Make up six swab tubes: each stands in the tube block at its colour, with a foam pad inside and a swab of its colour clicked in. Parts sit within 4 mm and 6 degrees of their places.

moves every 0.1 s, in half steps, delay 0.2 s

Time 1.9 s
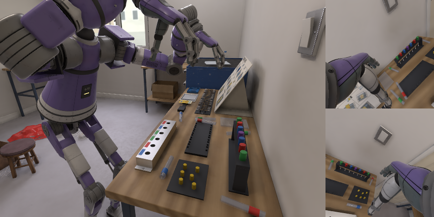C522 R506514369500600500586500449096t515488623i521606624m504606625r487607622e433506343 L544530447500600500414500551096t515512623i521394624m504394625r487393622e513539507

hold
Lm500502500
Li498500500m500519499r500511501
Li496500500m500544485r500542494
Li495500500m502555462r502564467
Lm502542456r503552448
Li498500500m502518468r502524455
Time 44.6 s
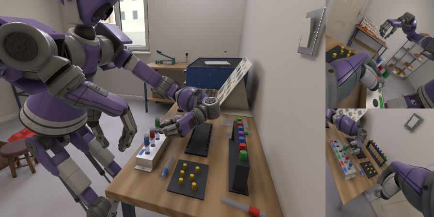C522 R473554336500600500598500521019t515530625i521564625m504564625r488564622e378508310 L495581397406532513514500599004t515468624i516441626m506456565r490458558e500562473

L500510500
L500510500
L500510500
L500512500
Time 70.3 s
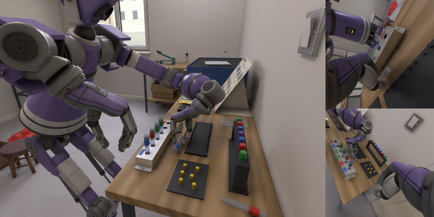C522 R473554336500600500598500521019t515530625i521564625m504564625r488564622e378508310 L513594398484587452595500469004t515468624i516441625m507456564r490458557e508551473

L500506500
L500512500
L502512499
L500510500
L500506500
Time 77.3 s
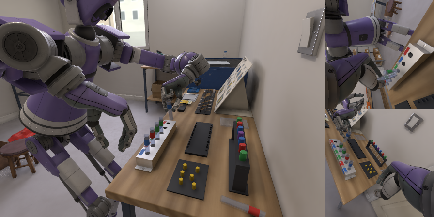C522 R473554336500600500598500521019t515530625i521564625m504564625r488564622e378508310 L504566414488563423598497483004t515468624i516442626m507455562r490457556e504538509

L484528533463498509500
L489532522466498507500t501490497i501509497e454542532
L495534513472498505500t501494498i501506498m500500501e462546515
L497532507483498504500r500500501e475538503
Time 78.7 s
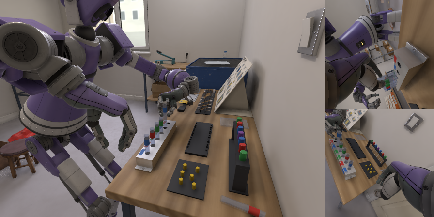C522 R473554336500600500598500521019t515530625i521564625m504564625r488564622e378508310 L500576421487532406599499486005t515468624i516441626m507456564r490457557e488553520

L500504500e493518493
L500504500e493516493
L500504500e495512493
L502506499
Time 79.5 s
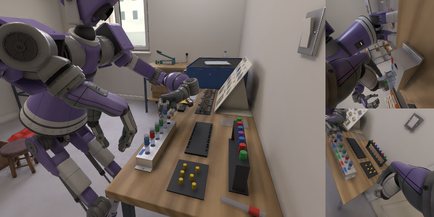C522 R473554336500600500598500521019t515530625i521564625m504564625r488564622e378508310 L500578421487532406599499486005t515468624i516441626m507456564r490457557e486557518

L500510500
L499512498
L499512498
L500512500
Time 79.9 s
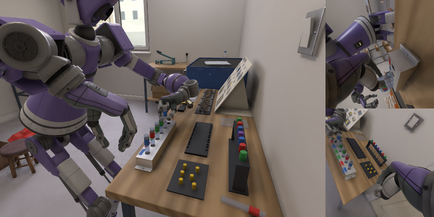C522 R473554336500600500598500521019t515530625i521564625m504564625r488564622e378508310 L500580421487532406599499486005t515468624i516441626m507456564r490457557e486558518

L500510500
L500510500
L498512501
L498512501e493516493
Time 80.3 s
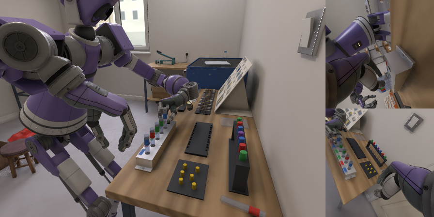C522 R473554336500600500598500521019t515530625i521564625m504564625r488564622e378508310 L500583421487532406599499486005t515468624i516441626m507456564r490457557e486559517

L500510500e491518491
hold
L500502500
hold
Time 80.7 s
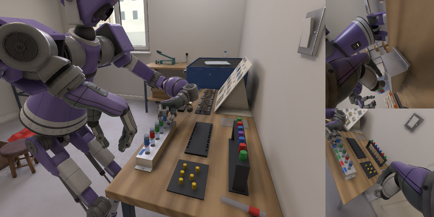C522 R473554336500600500598500521019t515530625i521564625m504564625r488564622e378508310 L500585421487532406599499486005t515468624i516441626m507456564r490457557e484562516

hold
L500500500498498501500t501495499i501505499r500500501
L500500500498496501500t500498500i500502500r500500501
L500500500500494500500t500501500i500499500r500500499
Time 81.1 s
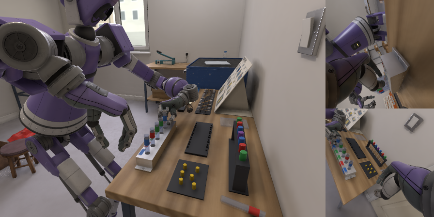C522 R473554336500600500598500521019t515530625i521564625m504564625r488564622e378508310 L500585421487532406599500487005t515468624i516441626m507456564r490457557e484562516

Lt500501500r500500499
L500500500500496500500t500502500i500498500
L500500503500494500500t500502500i499498500
L503494518t500505500i499493500m500500501r500501502
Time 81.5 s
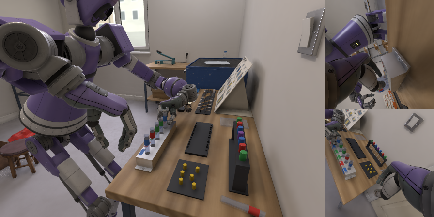C522 R473554336500600500598500521019t515530625i521564625m504564625r488564622e378508310 L500585421491532406600500490007t515470624i516440626m507456564r490457557e483561518

L505486535500498500500m500499504r500501505e486490522
L508472550501496502500t501502500i500495499m499500504r500502506e480486531
L511458551504492502500m499500504r500501506e477482533
L519436523511484505500t500499500r500501504e491482521
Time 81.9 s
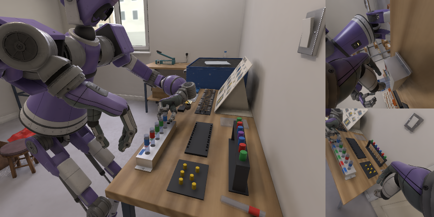C522 R473554336500600500598500521019t515530625i521564625m504564625r488564622e378508310 L501582428494532406600500493015t515475624i515433626m507455568r490459561e480559523

L528422485516478508500m500500502r500500503e515482504
L537430445517474510500m500500502e538490478
L539450416517472510500m500500502r500500501
L537466403516472508500m500500502
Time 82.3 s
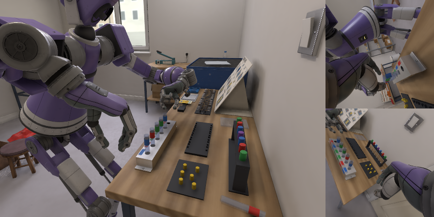C522 R473554336500600500598500521019t515530625i521564625m504564625r488564622e378508310 L507568426506542410599505509015t515474624i515432625m506456570r490459565e482556524

L535476397516472508500m500500502
L534484395516472508500m500500502
L533490394517470510500
L531496390517470510500m500500502e550488418
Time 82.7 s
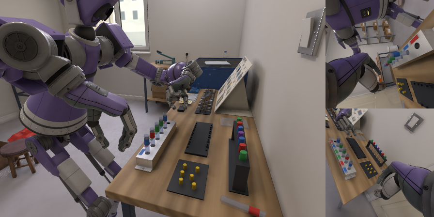C522 R473554336500600500598500521019t515530625i521564625m504564625r488564622e378508310 L516562405520554418595509530014t515474624i515432625m506456573r490460566e494557509

L531502388517470507500
L530508393517472507500
L529512392517472507500
L529516392517470507500
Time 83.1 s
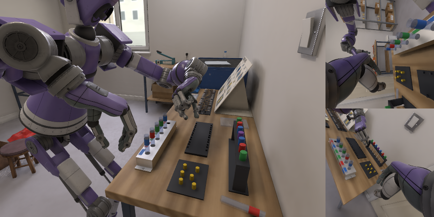C522 R473554336500600500598500521019t515530625i521564625m504564625r488564622e378508310 L523563382532566432586511551014t515474624i515432625m506456574r490460566e504554489

L529522392517470507500
L528528390517472507500e511472390
L527536396517472507500e503466393
L526546401517472507500e492470391
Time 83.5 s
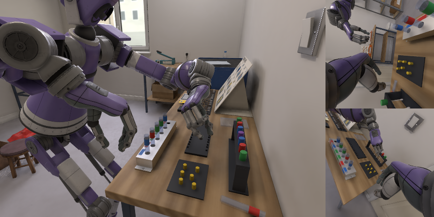C522 R473554336500600500598500520019t515530625i521564625m504564625r488564622e378508310 L530568359540576449572508569014t515474624i515432625m506456574r490460566e508549466

L524554405516472508500e478476388
L519562426515474507500e472480405
L512562448513478505500e475478427
L508550473510484503500e484484457
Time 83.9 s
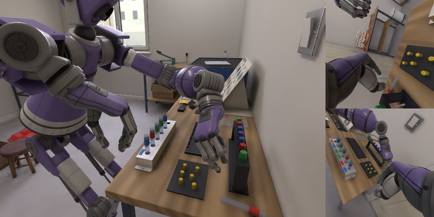C522 R473554336500600500598500521019t515530625i521564625m504564625r488564622e378508310 L535579340542584467556504582014t515474624i515432625m506456574r490460566e505543443

L505536489506490501500e492492479
L503520498
hold
hold
